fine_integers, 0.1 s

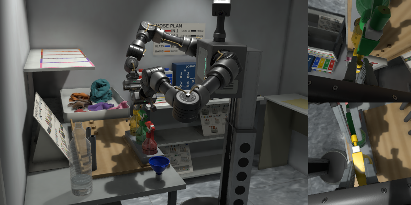R 493 81 238, -14 48 -87, 96 26 0, 21. L 474 149 232, 19 -68 -71, 96 27 0, 13. Base. Camera 511 1618 695, -7 -96 -29, -100 7 2
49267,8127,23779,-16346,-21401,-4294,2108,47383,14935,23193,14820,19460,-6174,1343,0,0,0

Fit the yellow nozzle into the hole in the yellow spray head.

49280,8113,23757,-16344,-21402,-4297,29,47468,14595,23177,14817,19460,-6169,42,1,3,-1
